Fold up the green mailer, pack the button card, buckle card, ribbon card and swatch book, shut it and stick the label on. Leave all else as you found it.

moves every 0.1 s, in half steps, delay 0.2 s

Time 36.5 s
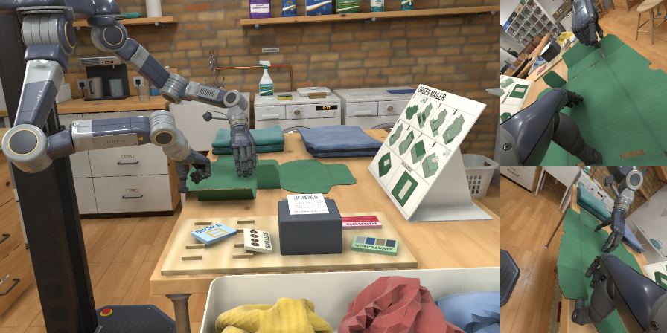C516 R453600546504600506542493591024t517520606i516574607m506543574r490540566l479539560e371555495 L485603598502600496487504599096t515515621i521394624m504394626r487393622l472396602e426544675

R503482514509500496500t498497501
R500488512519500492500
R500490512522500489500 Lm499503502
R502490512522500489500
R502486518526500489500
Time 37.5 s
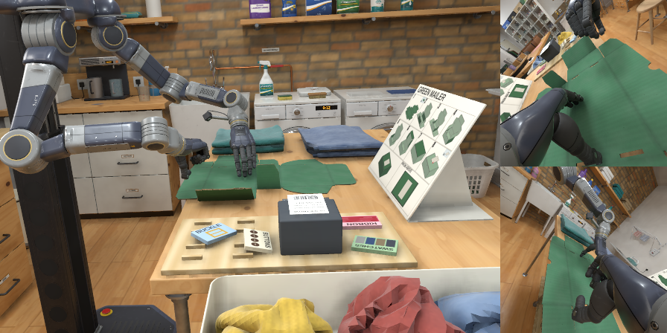C516 R454591559517592535539461584024t517520606i516574607m506543574r490540566l479539560e365558502 L485603598501600497487504599096t515514621i521394624m504393625r487393622l472396602e426544675

R505514536487500507500 Lt500494501
R503514528483500507500
R503514526483500507500
R505516526481500508500 Lt500494502
R504528530476500511500 Lm499504502
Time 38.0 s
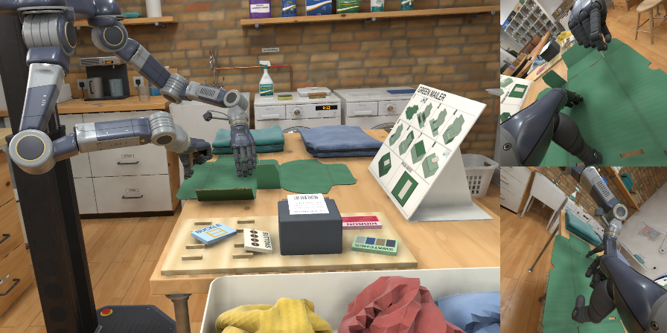C516 R455594569512596526540471587024t517520606i516574607m506543574r490540566l479539560e370559501 L485604598501600497487503599096t515514621i521394624m504393625r487393622l472396602e426544675

R504538532472500514500
R503538528481500508500
R502534520
R500526510
R501520504
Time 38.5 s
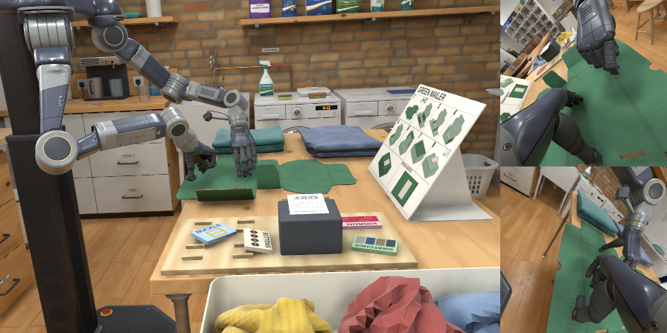C516 R455603576504600508542492591024t517520606i516574607m506543574r490540566l479539560e382561504 L485604598501600496487504599096t515515622i521394624m504394625r487393622l472396602e426544675

R502510502 Lt501493501m499503502
R502498500
R500480492
R501466484502502500500 Lt501493502m499503502
R501458473513500495500
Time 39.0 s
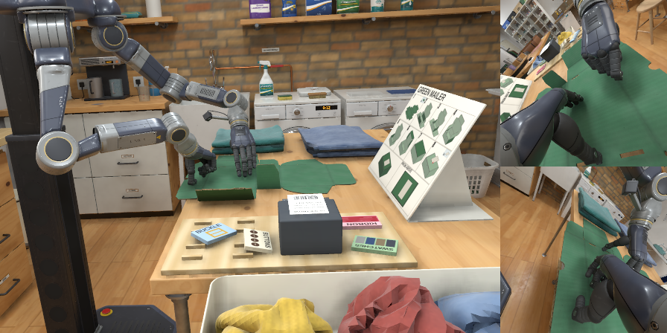C516 R455605577504600508542491591024t517520606i516574607m506543574r490540566l479539560e381561506 L485603598501600497487504599096t515514622i521394624m504393625r487393622l472396602e426544675

R500458467522500489500
R500476478517500493500
hold
R502502502
hold
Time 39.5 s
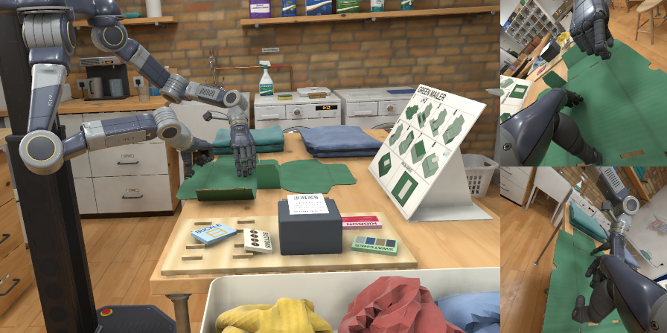C516 R455596571510598519541478589024t517520606i516574607m506543574r490540566l479539560e375559502 L485603598502600496487504599096t515514622i521394624m504394625r487393622l472396602e426544675

hold
hold
Lt501494501
hold
hold
Lt501493502
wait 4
Lt501493501m500502501
hold
hold
Lt500494501m499502501
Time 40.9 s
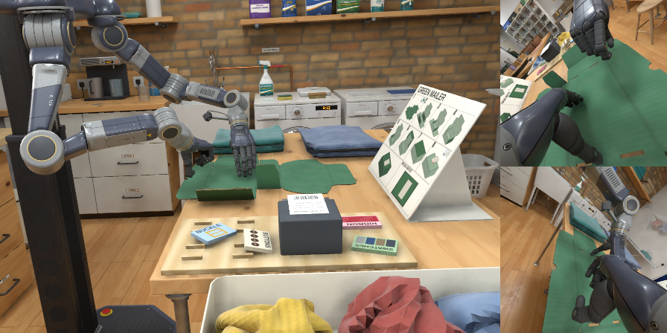C516 R455596572509598519541479589024t517520606i516574607m506543574r490540566l479539560e375559502 L485603598501600496487504599096t515514622i521394624m504394625r487393622l472396602e426544675

hold
hold
Lm499503502
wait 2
R498504460495500503500
R496508419491500504500
R497508405489500504500
R495512405489500506500
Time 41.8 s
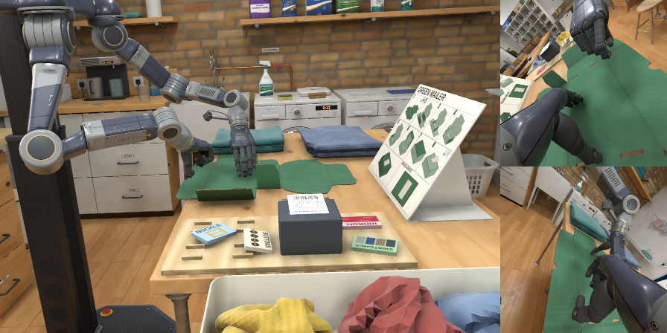C516 R455597568508598517541481589024t517520606i516574607m506543574r490540566l479539560e375558500 L485603598501600497487504599096t515514622i521394624m504393625r487393622l472396602e426544675

R497518411489500506500
R499528421491500506500
R500538449495500503500 Lm499504502
R500542480
R502532498498500500500
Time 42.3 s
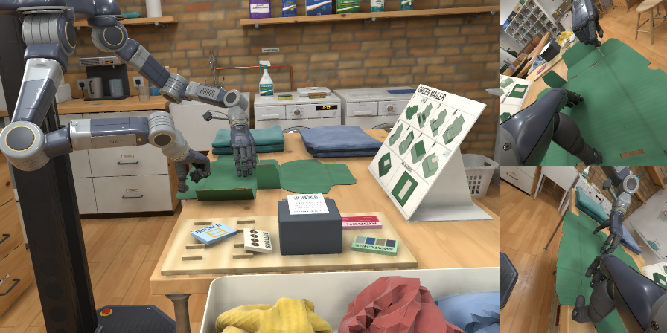C516 R453601543504600508542491590024t517520606i516574607m506543574r490540566l479539560e371553491 L485603598501600497487504599096t515514622i521394624m504393625r487393622l472396602e426544675

R502520500
Lm499504501
R500504500
Ri500500501
R500504502t500499501
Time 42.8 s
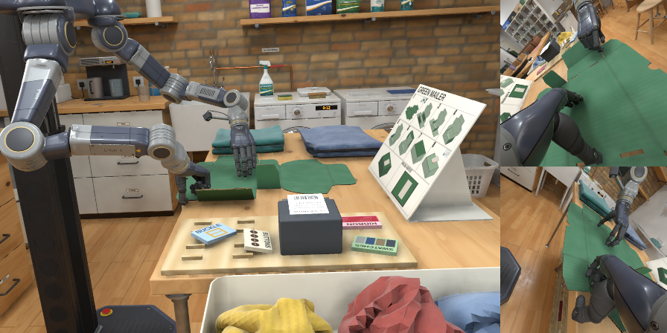C516 R453608540504600506542493590024t517520606i516574607m506543574r490540566l479539560e370553493 L485603598501600497487504599096t515514622i521394624m504393625r487393622l472396602e426544675

R502504510 Lm499504502
R502504518
R501504524 L496528501
R503504524
R502504518i499502501
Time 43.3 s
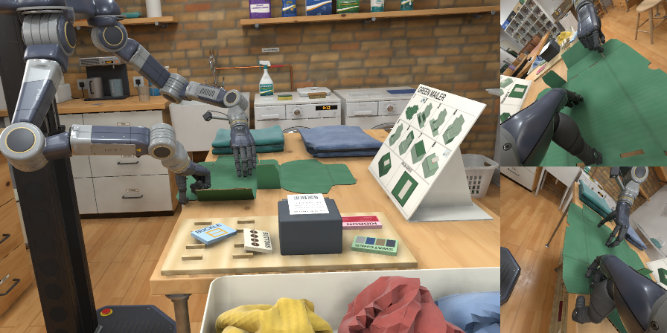C516 R453608542504600506542493590024t516519606i517573607m506543574r490540566l479539560e370554493 L485604598501600497487503599096t515514621i521394624m504393625r487393622l472396602e426544675

hold
Rt502502500
Rt502503499
hold
Rt503504499
Rt503505499
Rt504505499
hold
Rt505506498 Lm499503503
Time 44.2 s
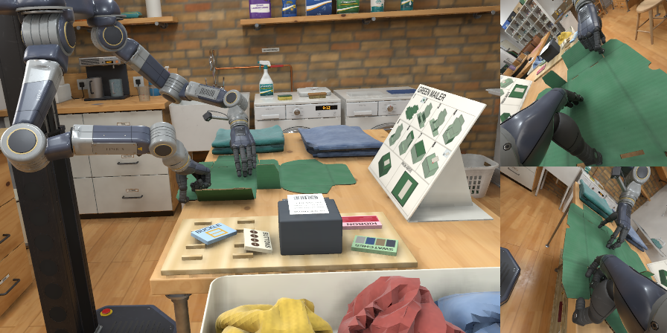C516 R453607543504600506542493591027t515517607i516575608m506543574r490540566l479539560e371554493 L485604598501600497487504599096t515514621i521394624m504394625r487393622l472396602e426544675

Lt501494502
Rt505507498
R502506512
R502502512t506507497 Lm500502501
R501498514
R501490514t505507497 Lm500501501
R501482514 Lm499501501
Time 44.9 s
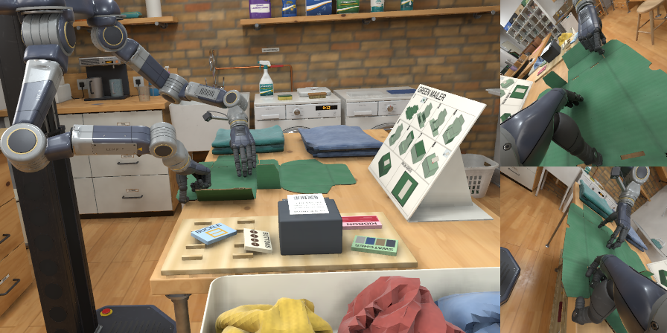C516 R453607543504600506542493591026t517518607i516575608m506543574r490540566l479539560e371554493 L485603598502600495487505599096t515515622i521394624m504395626r487393622l472396602e426544675

R502476518
R502472520i500499499
R501470524t502505497
R502472528 Lt502493501m499501501
R502474532
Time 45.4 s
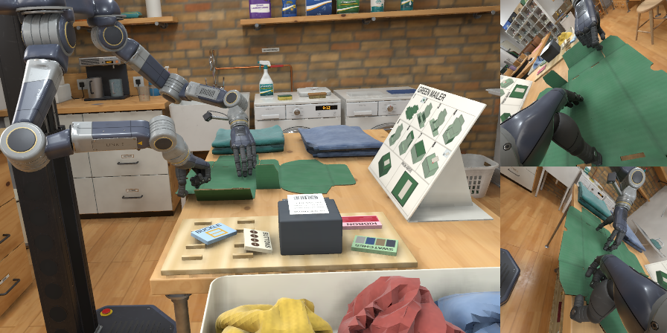C516 R453603544504600506542493591025t519520606i516575608m506543574r490540566l479539560e371553492 L486604598502600496487504599096t514515622i521394624m504394625r487393622l472396602e426544675

R503478534
R502484532508500498500t501503499 Lt503493502
R502490530517500495500t501501500
R501496526523502491500 Lm498501502
R501498524524502489500t500499501
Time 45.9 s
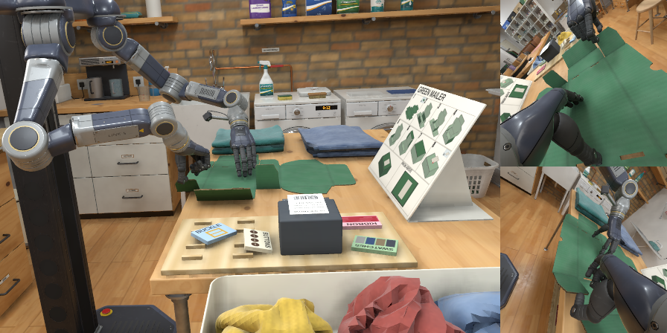C516 R454595548504600508541491591021t520523604i516575607m506543574r490540566l479539560e373553492 L485604598502600497487504599096t514515621i521394624m504394625r487393622l472396602e426544675

R502498528526500489500
R503496536528500488500t500498502
R504502540522500489500t500497502 Lt504493502
R505510544515500493500t499496503e493508516
R505520548505500497500t499493504e509498494 Lm499501501
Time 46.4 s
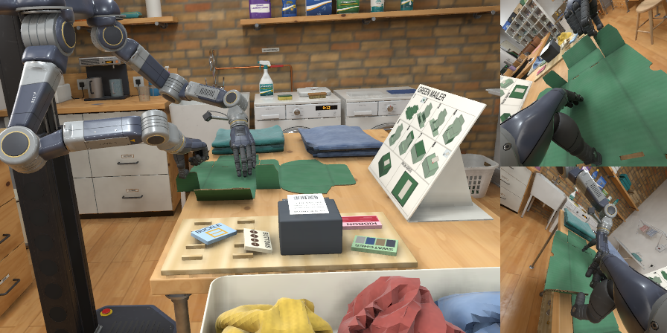C516 R454590554514594530540467585020t519524604i516575607m506543574r490540566l479539560e366556498 L485603598502600496488504599096t514514622i521394624m504394625r487393622l472396602e426544675

R508528549496500501500t498491504e519500494 Lt505494502
R506514542491500504500t498496501
R502512532487500507500
R503512526483502507500t498500500 Lt504494501
R503514526481500508500t499501500
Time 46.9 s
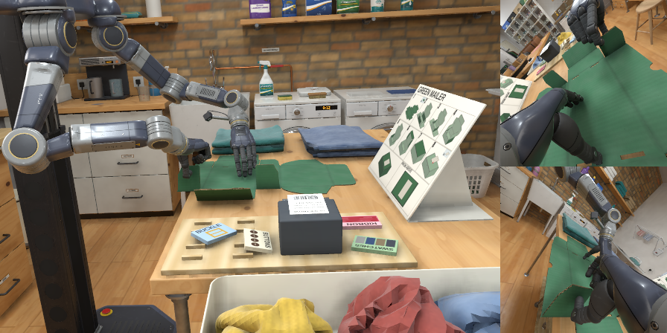C516 R455593566515594532539465585027t517517607i516575607m506543574r490540566l479539560e369557498 L486603598502600496488504599096t515514622i521394624m504394625r487393622l472396602e426544675

R504524530478500511500t500501500
R505536534472500514500t501501499 Lt505494502
R504538530480500510500t502501499
R502534522t503501499
R503528514498500498500t503501500 Lt504493502
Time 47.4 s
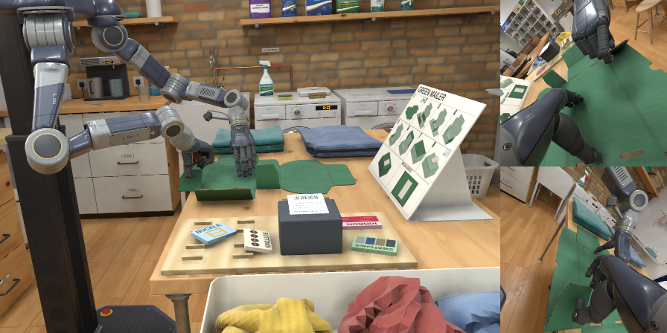C516 R455599573505599512542487590026t516518607i516575607m506543574r490540566l479539560e381559500 L486603598502600497488503599096t515514622i521394624m504393625r487393622l472396602e427544675

R502524508t502501500
R501514504
Rt501501500 Lt504494501
R501496496
R500476490
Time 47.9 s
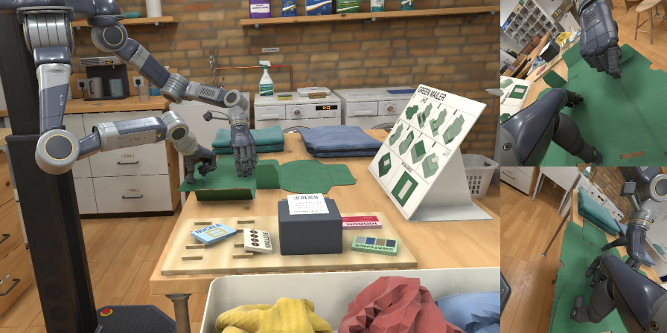C516 R455605577504600507542491590025t519519606i516575607m506543574r490540566l479539560e383560503 L486603598502600497488504599096t515514622i521394624m504393625r487393622l472396602e427544675

R500460478511502496500 Lt504494502
R500456467523502491500 Lt504494502
R499468474519500492500t498500500 Lm497502502
R500488488t497500500
R502500498
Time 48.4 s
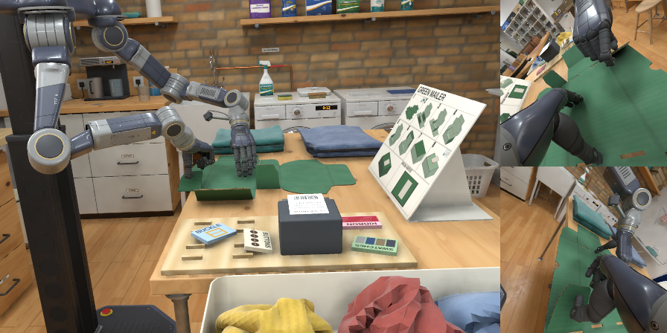C516 R455598573508598516542483589024t520520606i516575607m506543574r490540566l479539560e378558500 L486604598501600497488504599096t515514622i521394624m504394625r487393622l472396602e427544675

R502502502500500500500 Lt504494501
hold
hold
Lt505495501m498502501
hold
